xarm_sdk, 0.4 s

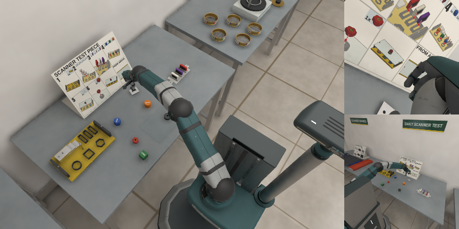R -172 -717 97, 0 0 -100, -33 -94 0, 30, tips 16 16 107, 16 79 108, 6 44 74. Base. Camera 464 8 1301, -45 -29 -85, -61 79 5
arm.set_servo_cartesian([-172.1, -717.0, 96.8, -179.8, -0.1, -19.1])
arm.set_gripper_position(268)
arm.move_thumb(15.9, 15.9, 106.9)
arm.move_index(16.1, 78.7, 107.6)
arm.move_middle(6.2, 43.6, 74.0)
base.move(0.0, 0.0, 0.0)

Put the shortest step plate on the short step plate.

arm.set_servo_cartesian([-171.1, -717.0, 97.2, -179.8, -0.1, -19.1])
arm.move_thumb(15.8, 15.8, 106.7)
arm.move_index(15.8, 78.8, 107.6)
arm.move_middle(6.2, 43.7, 73.3)
base.move(-41.7, 0.0, -0.1)
